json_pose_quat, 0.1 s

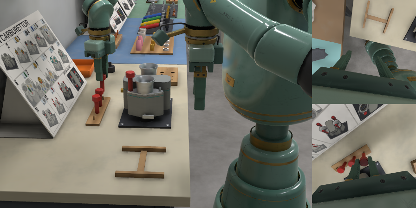R 489 -220 92, 0 0 -100, -58 -81 0, 24. L 325 246 193, 0 0 -100, -28 -96 0, 72. Base. Camera 590 1008 529, -20 -89 -40, -98 22 -1
{"right": {"position": [0.489, -0.220, 0.092], "rotation": [0.002, -0.953, 0.304, 0.000], "gripper": 0.024}, "left": {"position": [0.325, 0.246, 0.193], "rotation": [0.001, -0.990, 0.141, 0.001], "gripper": 0.072}, "base": [0.000, 0.000, 0.000]}

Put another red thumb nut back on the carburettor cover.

{"right": {"position": [0.484, -0.218, 0.116], "rotation": [0.002, -0.967, 0.256, 0.001], "gripper": 0.017}}
